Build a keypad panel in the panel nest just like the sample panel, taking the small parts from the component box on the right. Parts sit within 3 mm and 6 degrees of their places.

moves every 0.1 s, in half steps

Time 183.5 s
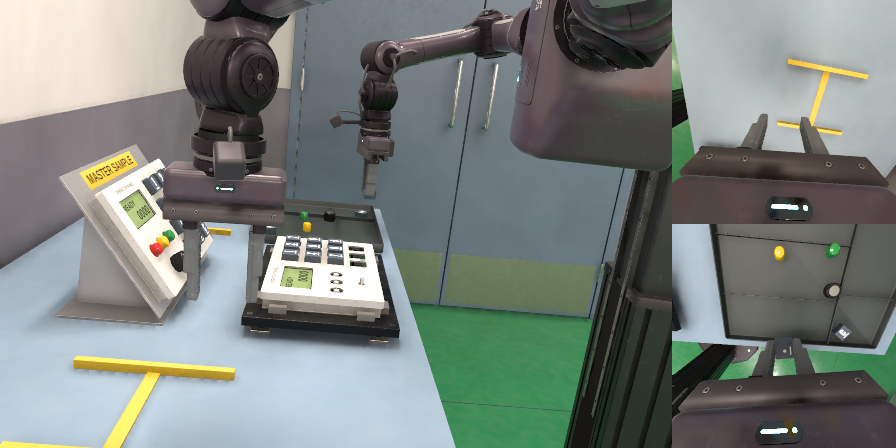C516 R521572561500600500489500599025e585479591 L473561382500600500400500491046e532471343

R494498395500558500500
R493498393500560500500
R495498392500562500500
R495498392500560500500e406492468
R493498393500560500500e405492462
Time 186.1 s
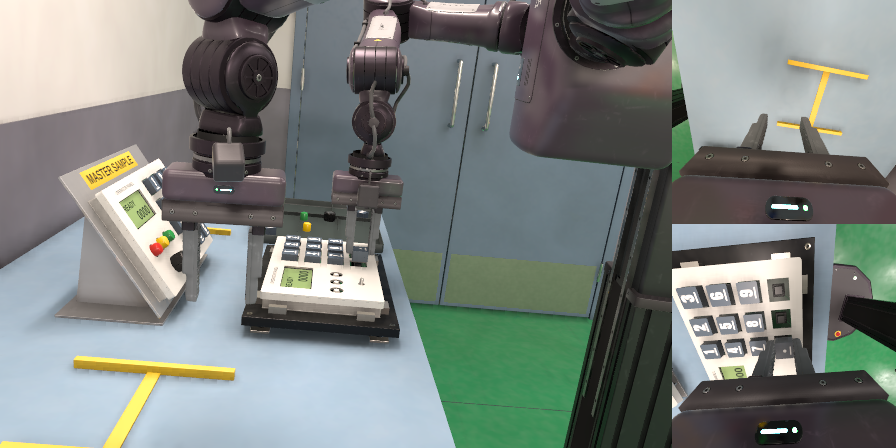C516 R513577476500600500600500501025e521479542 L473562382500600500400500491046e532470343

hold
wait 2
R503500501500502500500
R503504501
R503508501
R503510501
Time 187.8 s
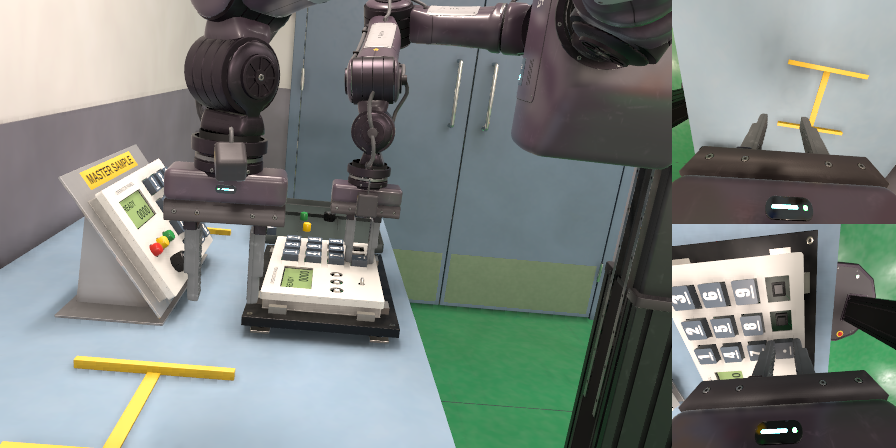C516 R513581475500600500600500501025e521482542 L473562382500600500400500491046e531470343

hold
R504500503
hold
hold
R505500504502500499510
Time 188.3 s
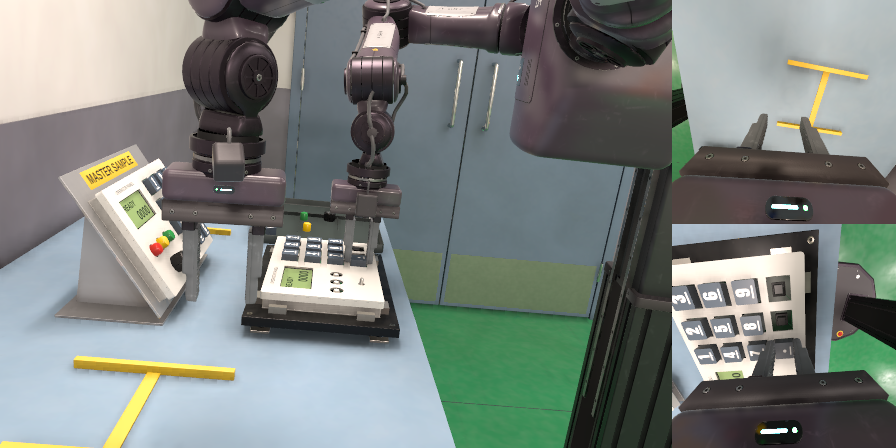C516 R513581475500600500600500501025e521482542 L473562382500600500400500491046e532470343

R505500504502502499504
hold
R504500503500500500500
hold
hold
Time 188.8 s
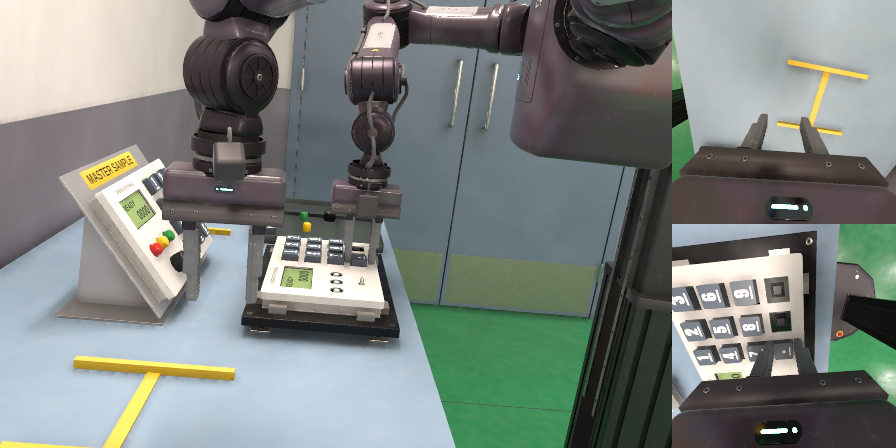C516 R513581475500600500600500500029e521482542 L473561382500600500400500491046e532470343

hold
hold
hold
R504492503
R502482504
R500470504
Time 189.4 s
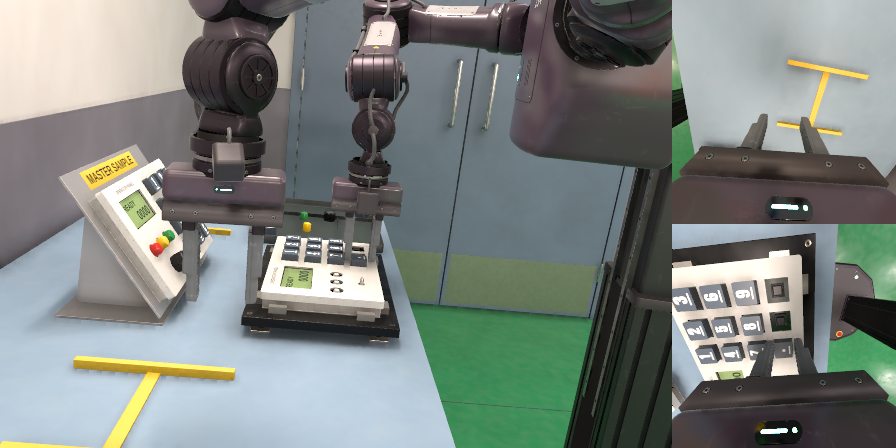C516 R513580476500600500600500500029e521481542 L473562382500600500400500491046e532470343

R498460505500498500500
R490458519500496500500e507464514
R480462535500492500506e513444520
R466474556500488500500e519456533
R455490573500484500500e526478550
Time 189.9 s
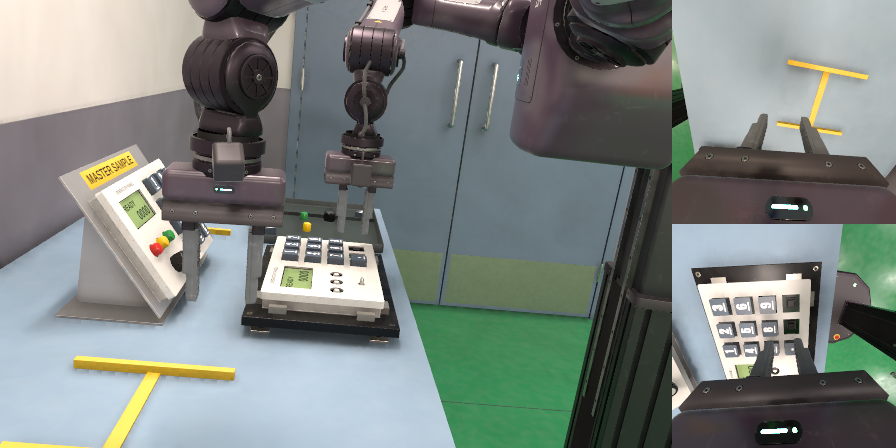C516 R508570483500600500600500506029e524470548 L473561382500600500400500491046e532470343

R449502588500482500500e529490550
R445506592500480500500e529492546
R443510593500480500500e526498541
R442510591500480500500e521500532
R443510593500480500500e519494524
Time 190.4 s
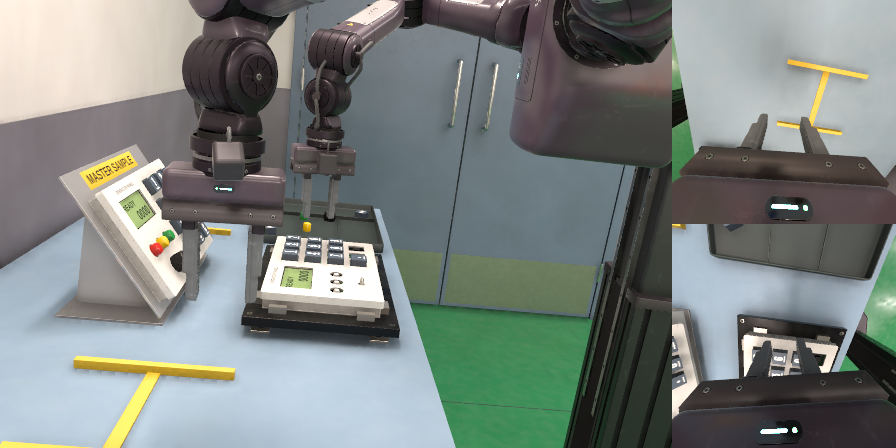C516 R493572508500600500597500525035e532469561 L473561382500600500400500491046e532470343

R441510594500480500500
R441508594501480502500
R441508594501480502500
R445512590500480500500e496522502
R451516582500482500500
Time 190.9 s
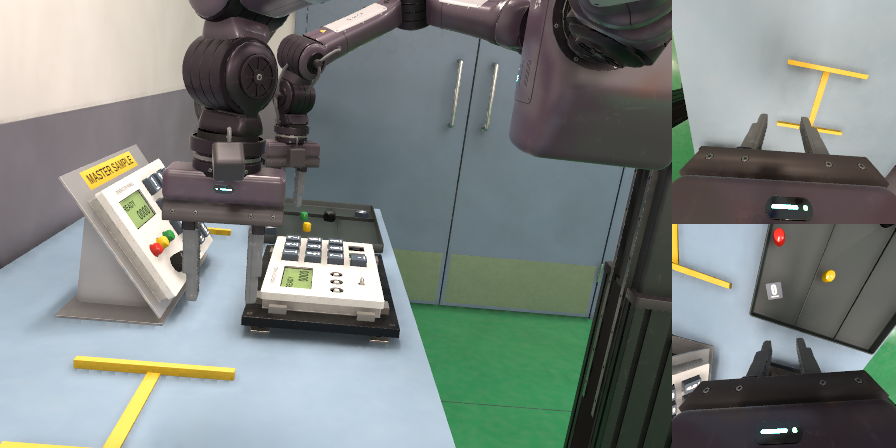C516 R476575533501600500590499543035e534470564 L473561382500600500400500491046e532471342

R461524568501486502500
R471532549501488502500e490536494
R485536528e489542492
R494534514500498500500
R497524504
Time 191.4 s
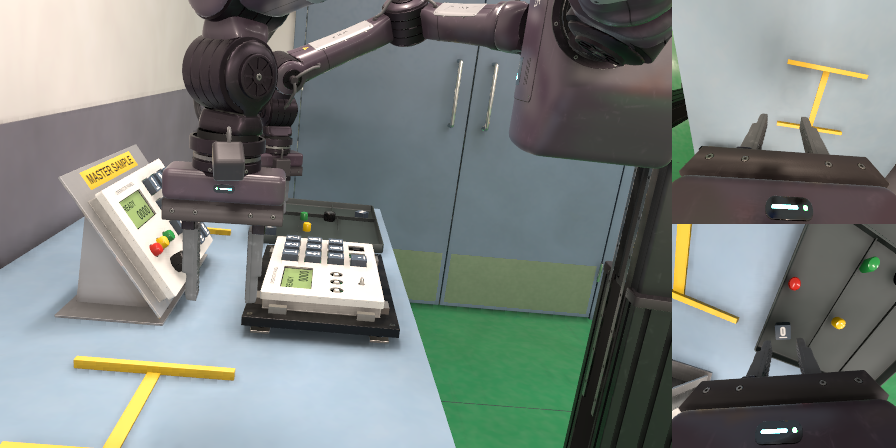C516 R469584545501600500586499550035e532478563 L473561382500600500400500491046e532470342

R502516499
hold
hold
hold
R499506507499506503497
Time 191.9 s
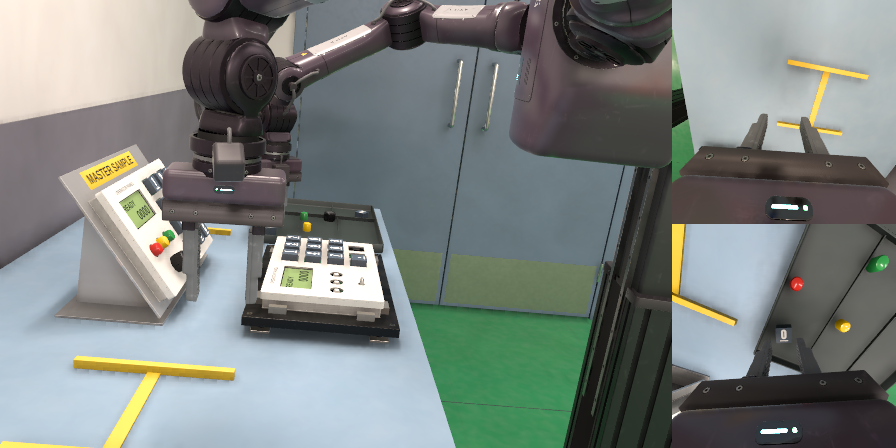C516 R469586545501600500586499550035e532479562 L473562382500600500400500491046e532470342

R498514513499510503500
R498520510501508502500
R499522503
R503522501
R503518501
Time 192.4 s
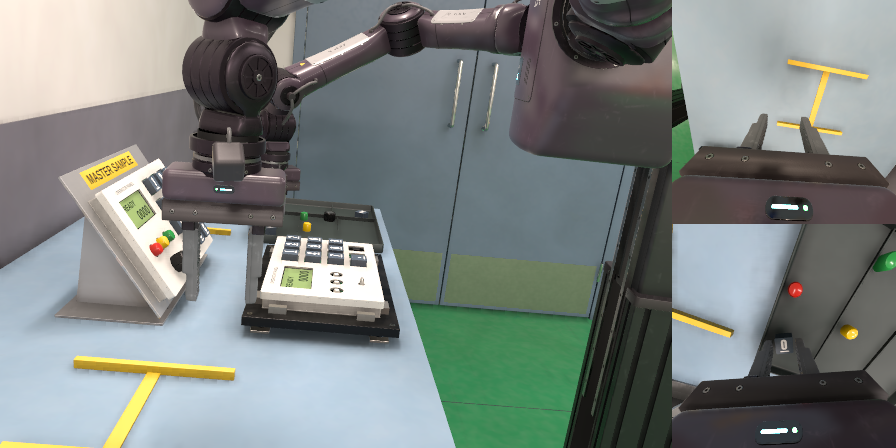C516 R468591547499600500589500546032e531483562 L473562382500600500400500491046e532470342

hold
hold
R503498501
R503498501500500500468
hold
hold
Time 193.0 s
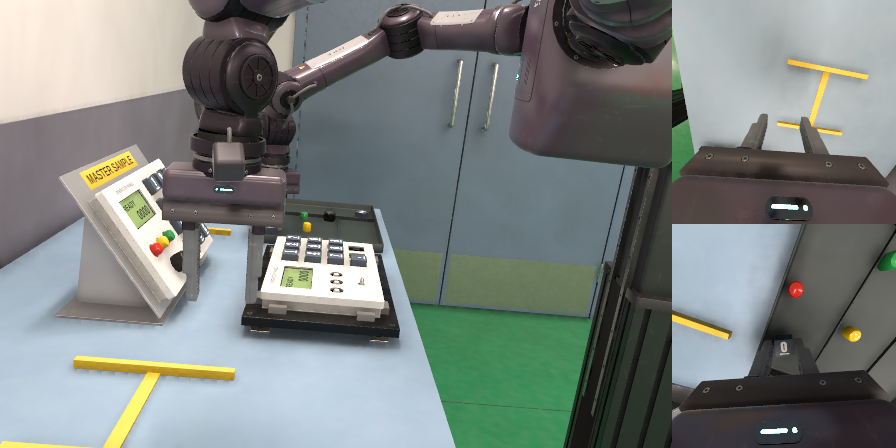C516 R468593546499600500589500546026e531483561 L473562382500600500400500491046e532470342

hold
hold
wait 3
R503490501
R503478501
R503460501
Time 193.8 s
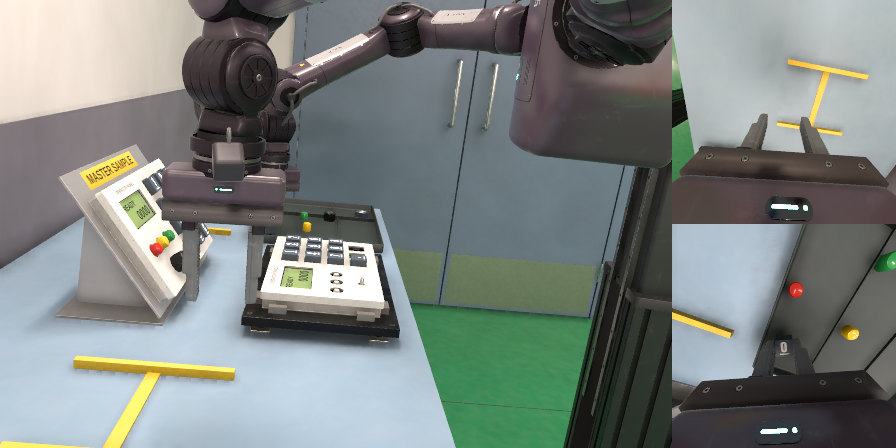C516 R468590546499600500589500546025e532482562 L473562382500600500400500491046e532470342

R504444500
R510434493500496500500
R518432482499492498500
R528444467499484498500e511460508
R539460450500474500500
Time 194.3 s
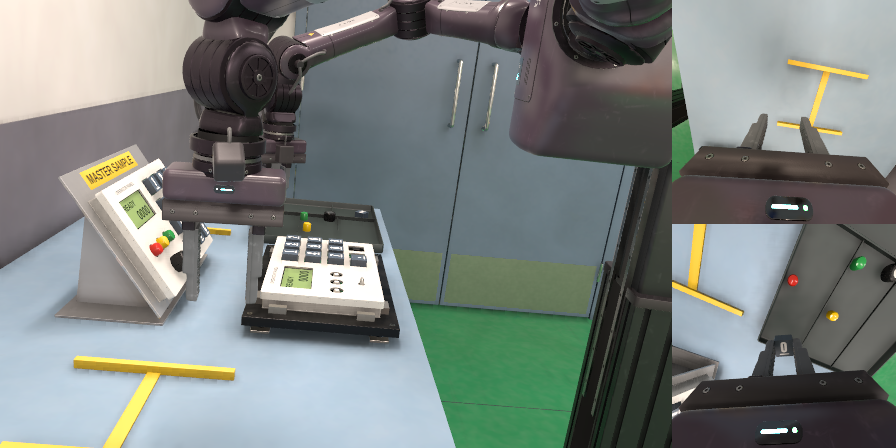C516 R471574542499600500585501552025e535472566 L473562382500600500400500491046e532470342

R552478435500466500500
R559490424499460498500
R562496420499458498500
R563498417500458500500
R565500416500458500500
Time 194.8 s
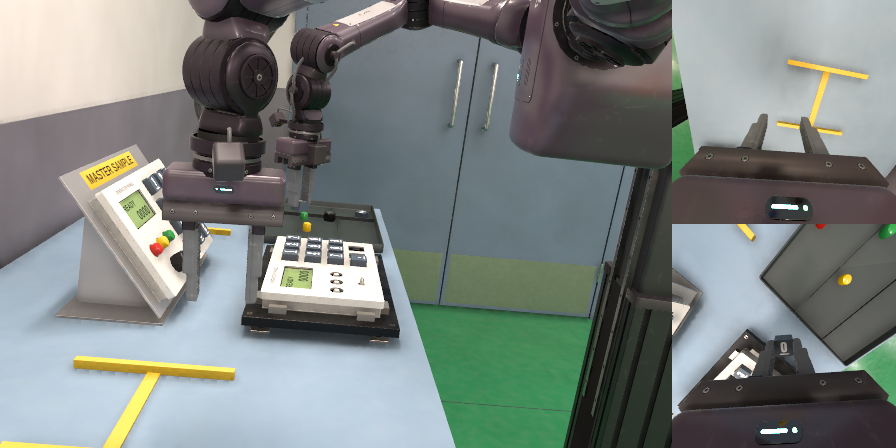C516 R486571521499600500561500579025e536468566 L473562382500600500400500491046e532470343

R564498419499456498500
R564498419499456498500e477490469
R563498417499458498500
R563498417500460500500
R561500423498460501500
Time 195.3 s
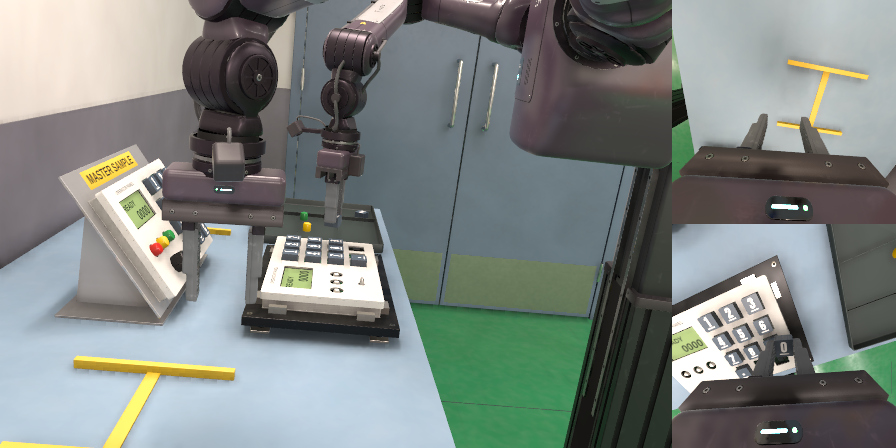C516 R503571498500600500524500597025e530467557 L473562382500600500400500491046e532470343

R553508434497464499500
R544514445499472498500
R531520464500480500500
R518522479500488500500
R511518492
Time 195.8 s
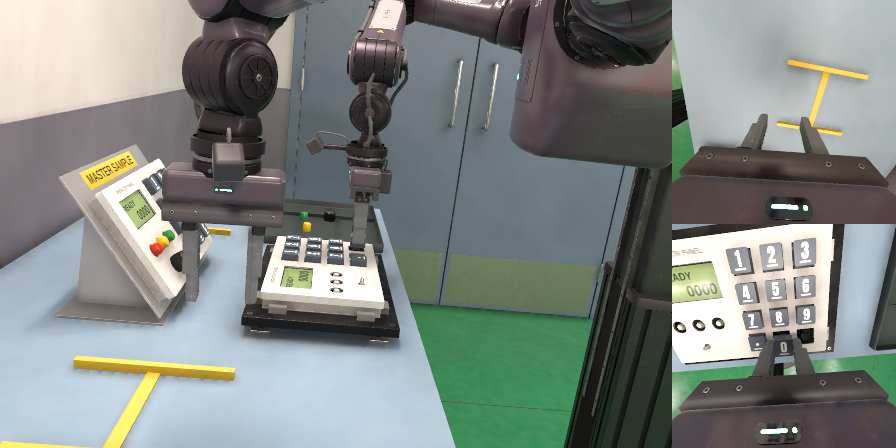C516 R513575485501600500500500600025e524470548 L473562382500600500400500491046e531470343

R504512500498498501500
R501506502
hold
hold
hold
R504502503
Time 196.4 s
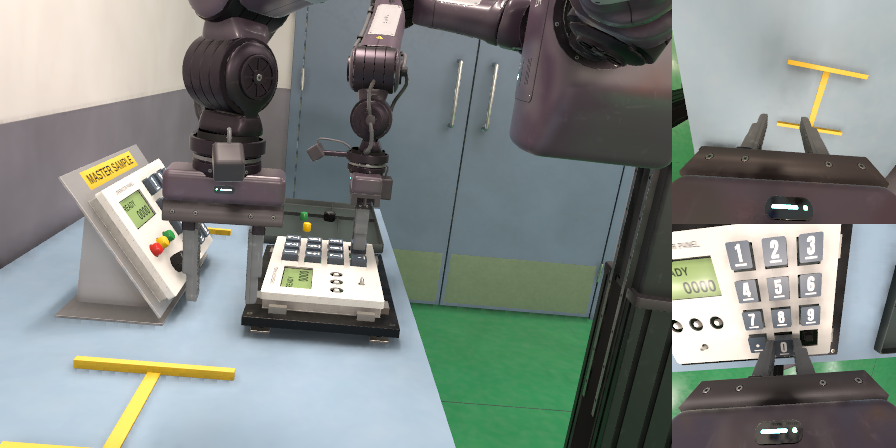C516 R513577484500600500499500600025e524471548 L473562382500600500400500491046e532470343

R504504503503500501500
R502506504
R501508502500500500500
R503508501
R503508501
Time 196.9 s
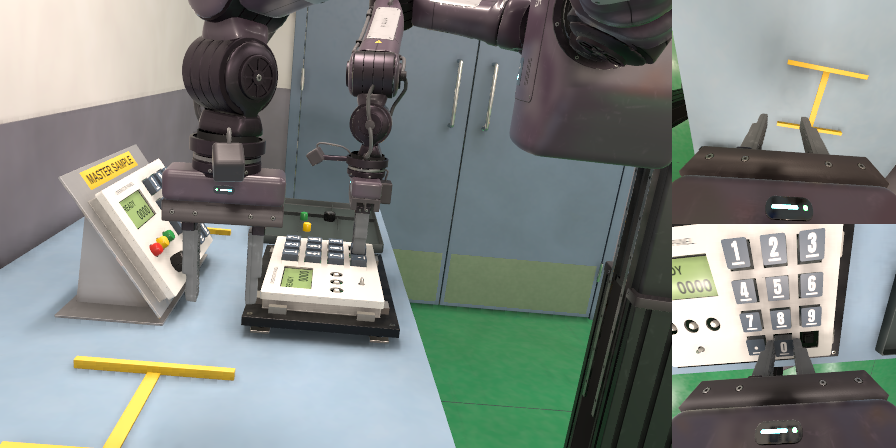C516 R513579484500600500499500600025e523472547 L473562382500600500400500491046e532470343

R501508502
R504510503
R504512503
R504510503e497500495
R504514503
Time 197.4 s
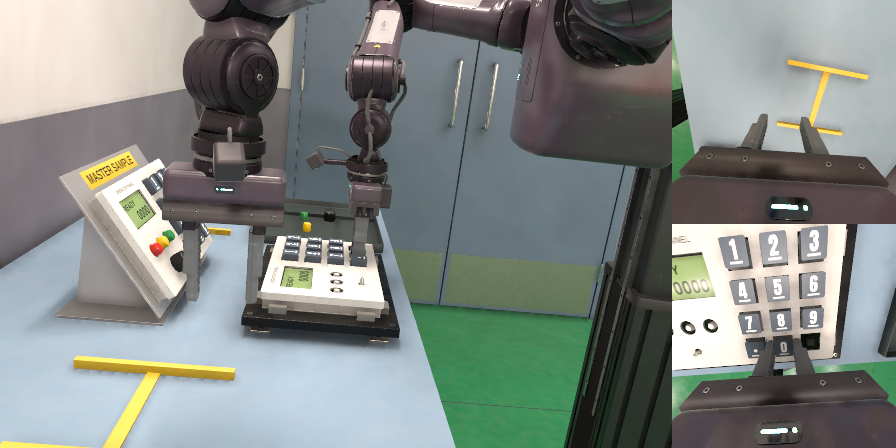C516 R513581484500600500499500600025e523472546 L473561382500600500400500491046e531470343

R504518503
R504520503
R504524503
R501500502
hold
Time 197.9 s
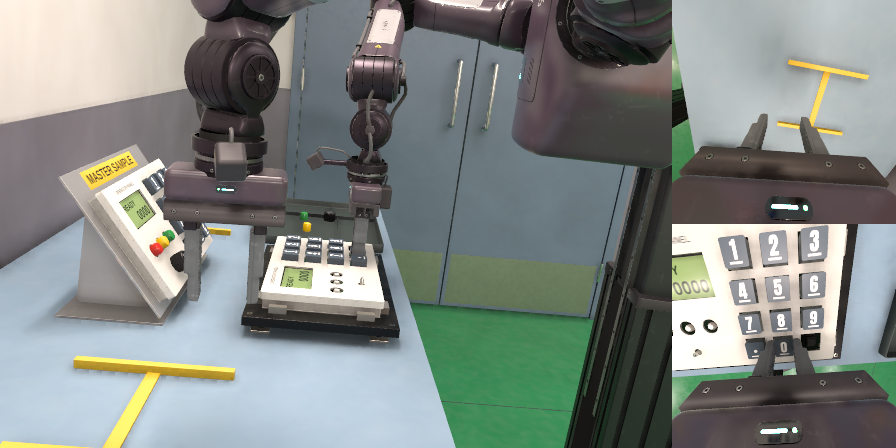C516 R513581484500600500499500600025e523472546 L473562382500600500400500491046e531470343

R501500502500500500500
R504500503
hold
hold
R505500502500500500510
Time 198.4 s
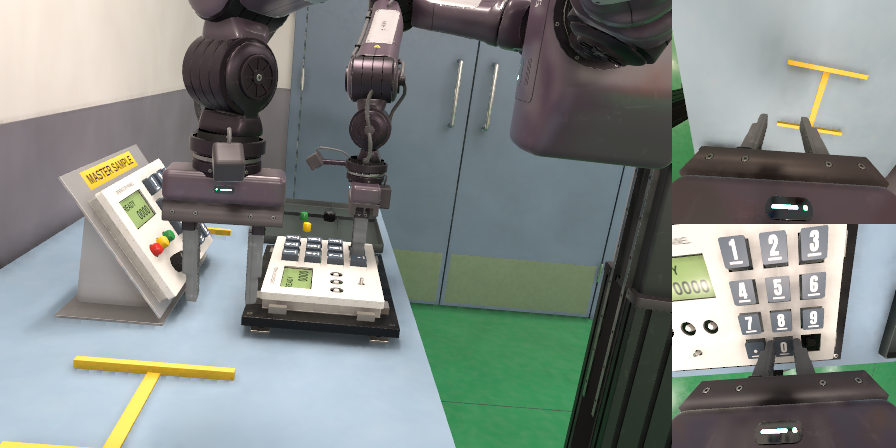C516 R513581484500600500499500600025e523472546 L473562382500600500400500491046e531470343

R505500502500500500505
hold
R504500503
hold
hold
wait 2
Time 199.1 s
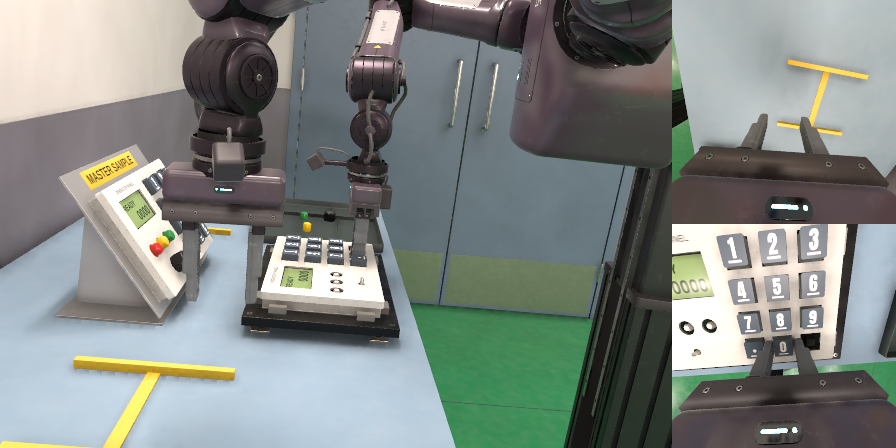C516 R513581484500600500499500600030e523473546 L473562382500600500400500491046e532470343

R503492501
R503484501
R502470504
R502460508500498500500
R504458520500494500500
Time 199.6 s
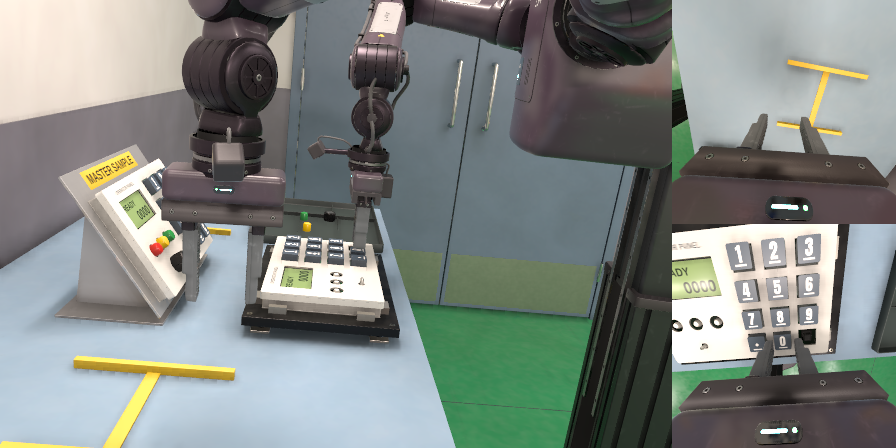C516 R513575485500600500499500600030e524469548 L473562382500600500400500491046e532470343

R503460537500492500505
R507472560500486500500
R508486579500480500500
R506498594500478500500e552484565
R506504603500476500500e561492569
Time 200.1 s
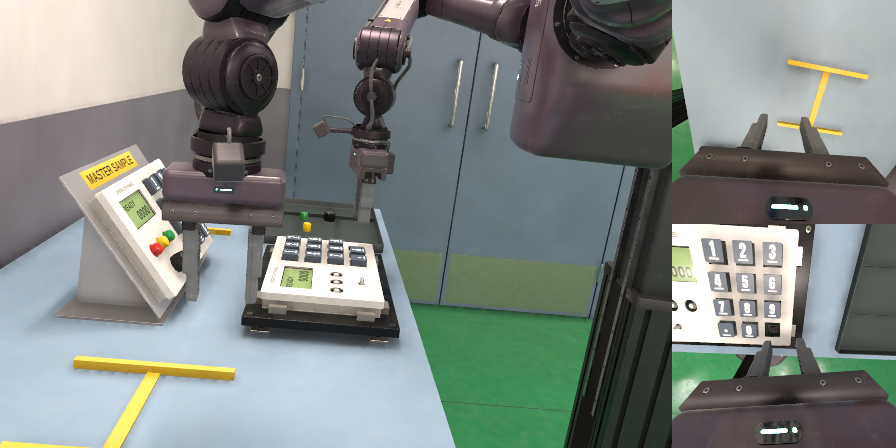C516 R514570502500600500484500599035e535463563 L473562382500600500400500491046e531470343

R509506604499474498500e569518576
R510508605502474499500e577536577
R509508608500474500500e585536568
R509508608500472500500
R507506605500472500500e582522545
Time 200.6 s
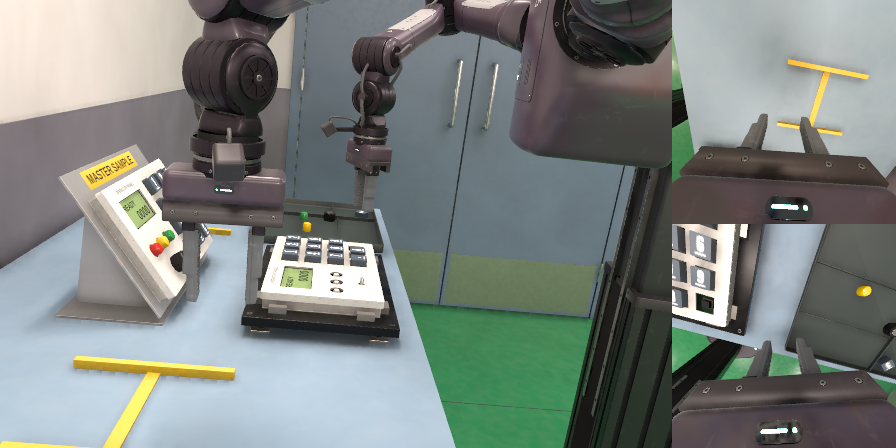C516 R517572531500600500460500592035e558469583 L473562382500600500400500491046e532470343

R507506605500474500500e577526534
R510508605502474499500
R507506605503474501500
R507506605501474502500
R507506605500474500500
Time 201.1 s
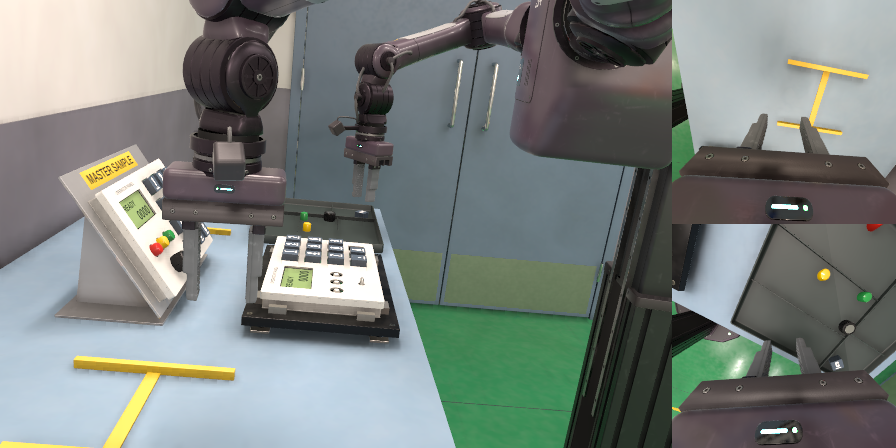C516 R518574560500600500439500579035e580475590 L473561382500600500400500491046e532471343

R507506605500472500500
R508508602502472499500
R508510597502476499500
R506514589501478502500
R505522570501482502500
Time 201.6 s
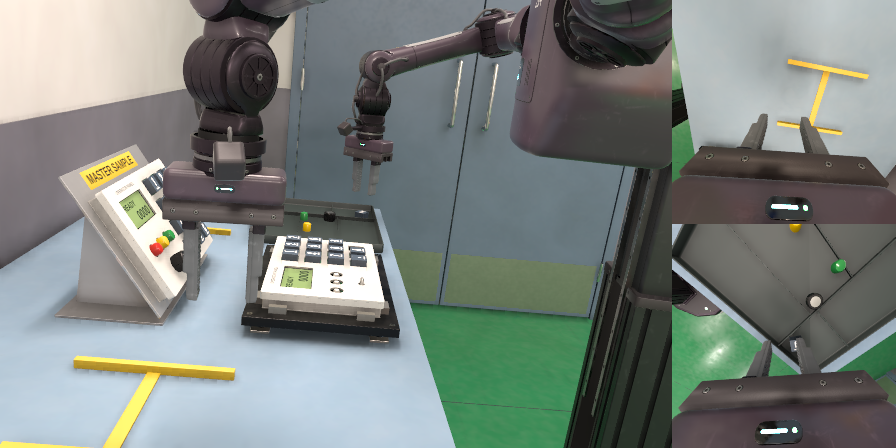C516 R520577588500600500422500562035e588479591 L473561382500600500400500491046e531470343

R505528549502486499500
R503532528502492499500
R501532511
R501524502
R502514499
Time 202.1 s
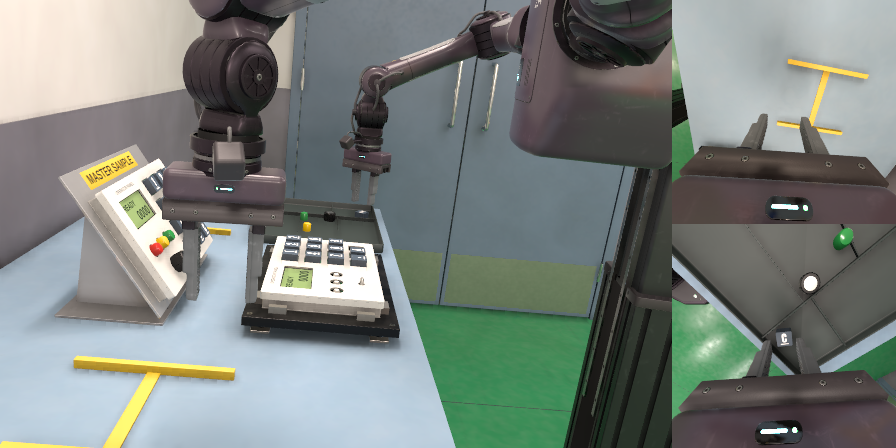C516 R521585595501600500418501557035e585479591 L473561382500600500400500491046e531471343

hold
hold
hold
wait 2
R501498497
hold
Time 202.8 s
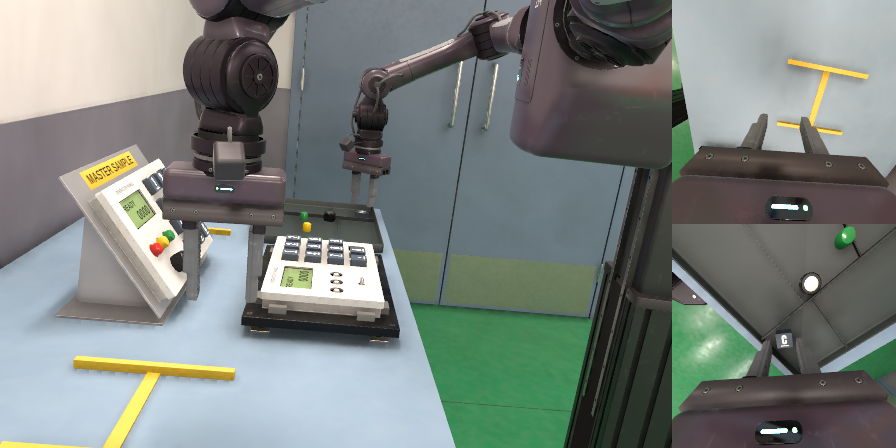C516 R521586595501600500418500557035e585480591 L473561382500600500400500491046e531471343

R503498496
hold
R502498499
R502500499
R502506499498498501500e496508500 Le495500503
R502514499e493512499
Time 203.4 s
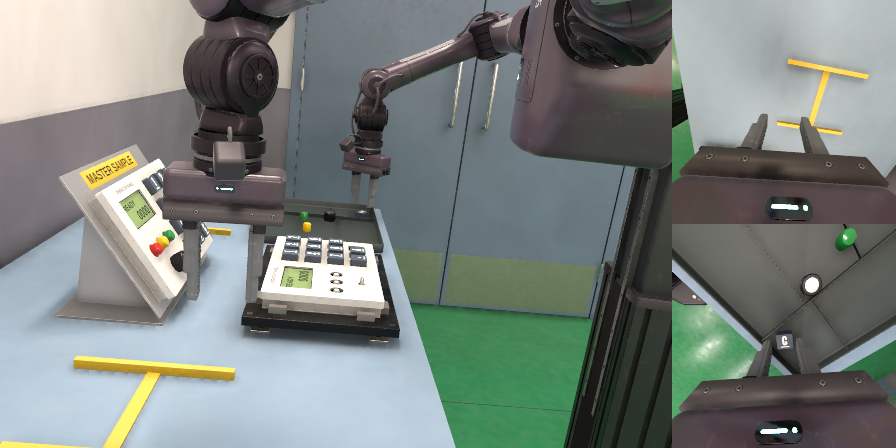C516 R521586595500600500418500557035e585480591 L473561382500600500400500491046e531471343

R504522498501498502500e490510498
R499522498e487508498
R502520499
R502514499
R502508499
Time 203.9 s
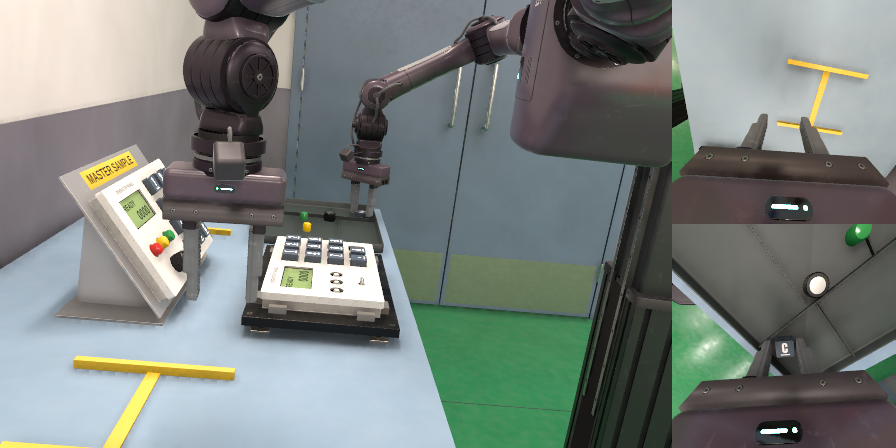C516 R521592595500600500417500556035e583482591 L473561382500600500400500491046e531470343

hold
hold
R502498499500500500465
hold
hold
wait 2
